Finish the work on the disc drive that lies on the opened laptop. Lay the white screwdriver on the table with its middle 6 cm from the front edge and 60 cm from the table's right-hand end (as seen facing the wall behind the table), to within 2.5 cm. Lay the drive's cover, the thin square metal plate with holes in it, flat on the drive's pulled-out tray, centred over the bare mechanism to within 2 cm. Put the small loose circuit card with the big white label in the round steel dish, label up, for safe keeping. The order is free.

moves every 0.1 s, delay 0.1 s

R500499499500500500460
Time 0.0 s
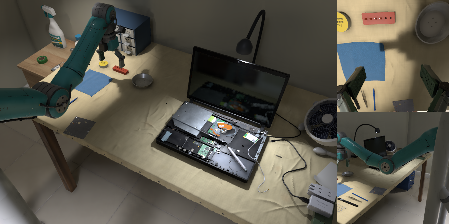C546 R439693511500600500587500451096

R506499494502502499460
R515499486506504497460
R525500476506507495500
R534500469504510495500
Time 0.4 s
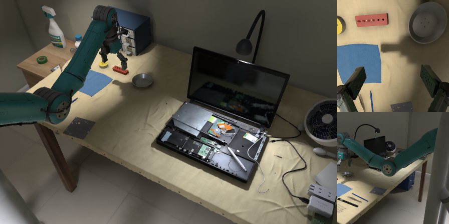C546 R443693507503600505585500447094

R539500466503512496460
R539501466502512497500
R539501467501511497500
R540500467500511497500
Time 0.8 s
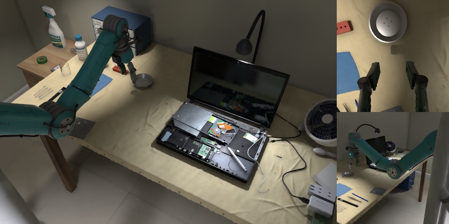C546 R460694493510599508574498433049

R540500467500512497500
R539501467500512497500
R538501467501511497500
R539500467502511496500
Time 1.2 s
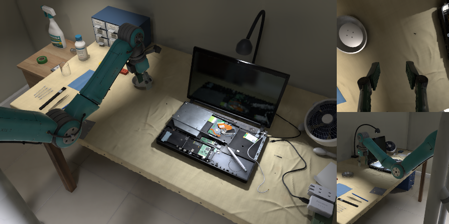C546 R478695479515599507561496421049

R541501467502512496500
R542502469502512496500
R542502469503512496500
R542500469503512495500
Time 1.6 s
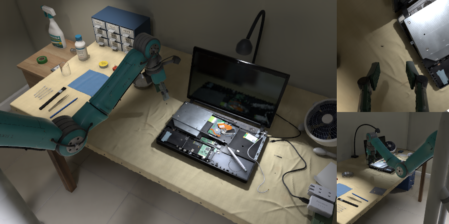C546 R496696465522597507546496411049

R542501470502511495500
R542501472502511495500
R544501473503512495500
R546499474503512495500
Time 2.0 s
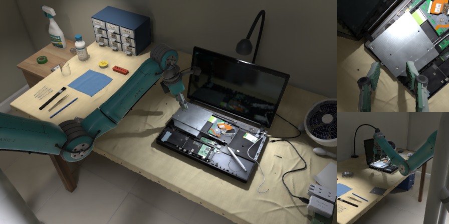C546 R515697452529595506529498404049

R546498475503511495500
R545500477503511496500
R546500478503512496500
R547501478503512495500
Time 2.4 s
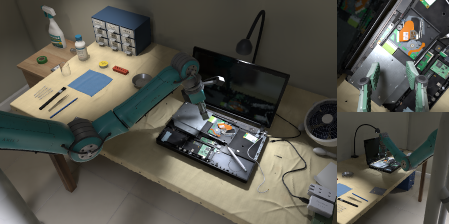C546 R536698441535593505512501401049

R548499477503511495500
R548498477502511495500
R547497477502512495500
R545498478503511495500
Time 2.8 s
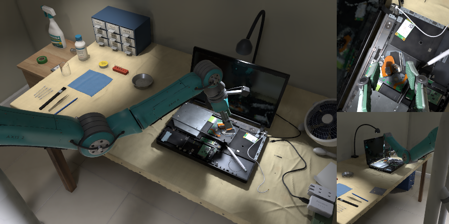C546 R558698431542591501494504400049

R539498481503509495500
R530497485502508496500
R518497491
R506497497501501499500
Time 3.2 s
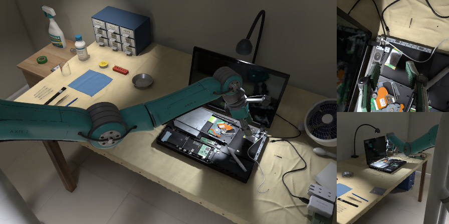C546 R574698423546589498481508402049

hold
hold
hold
R499498500
hold
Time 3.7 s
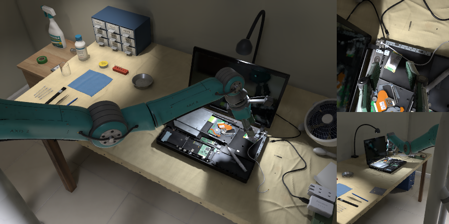C546 R574698423547588499481509402049

R498497500
hold
R499497500
hold
hold
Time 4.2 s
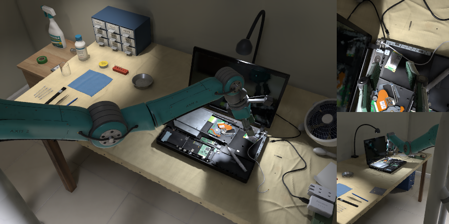C546 R574698423547588499481509402049

R502508501497499498500
R505517503495498495500
R505520504494498495500
R504519504494497495500
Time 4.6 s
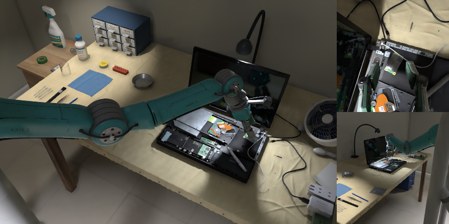C546 R576702424549587496482505402049

R503514503
R501510501499499498500
R500507500
R497508500
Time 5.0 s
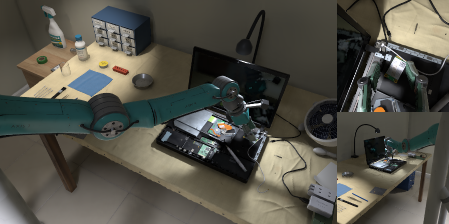C546 R578709425554584492485501401049

R498503499
R498501499
hold
R499500499500500500483
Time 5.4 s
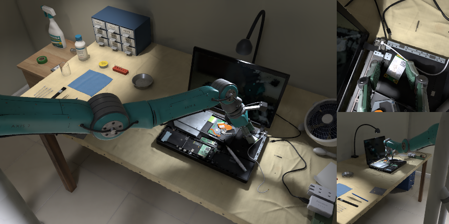C546 R577711425554584492485501401049

hold
hold
R499499499500500500500
hold
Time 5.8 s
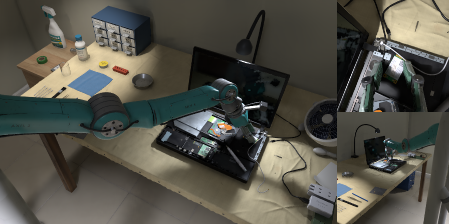C546 R578711425554584492485500401034

hold
hold
hold
R497502499500493500500
R496502498500486500500
